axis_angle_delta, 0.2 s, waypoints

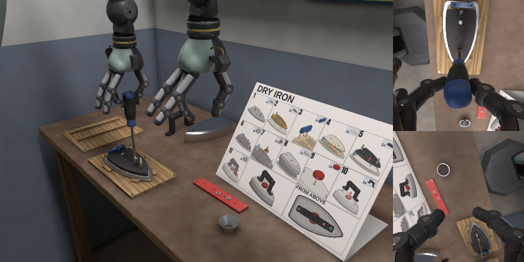R 380 -311 303, 0 0 -100, -90 43 0, 36, tips 0 -28 145, 23 102 130, 0 26 146, -23 102 129. L 447 -1 239, -2 1 -100, 98 -22 -2, 23, tips 0 21 144, 23 -79 145, 0 -20 146, -23 -78 145. Base. Camera -101 -686 550, 70 57 -43, 63 -78 -1

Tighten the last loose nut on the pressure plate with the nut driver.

right position: 0.0 0.1 0.1; rotation: -0.03 -0.12 0.99 0.5; gripper: 3.6; thumb: 0.0 -0.1 0.0; index: 0.0 0.1 0.0; middle: 0.0 0.0 0.0; ring: 0.0 0.1 -0.1
left position: 0.0 0.0 0.1; rotation: -0.01 0.00 -1.00 26.5; gripper: 0.9; thumb: 0.0 -2.7 -1.3; index: 0.0 0.0 0.0; middle: 0.0 4.0 -2.3; ring: 0.0 0.0 0.0
base: 0.0 0.0 0.0
